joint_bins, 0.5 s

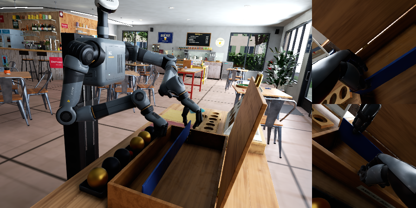R joints -13 13 -30 126 -16 -77 37, 442 -155 87, 2 2 -100, 99 -12 1, 0, tips 37 65 102, 25 44 64, 6 40 65, -13 37 60. L joints 76 33 -91 99 38 -66 92, 579 -61 147, 0 0 -100, -99 12 0, 26, tips 16 -22 124, 25 -65 125, 6 -65 125, -14 -65 121. Torso joints 702. Base. Camera 658 -1013 495, -26 93 -26, 96 29 6

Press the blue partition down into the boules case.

128 128 127 129 126 127 128 0 128 128 128 128 128 128 128 128 128 128 128 128 128 135 125 149 122 119 140 50 128 128 127 128 128 128 128 128 128 128 128 128 128 128 128 128
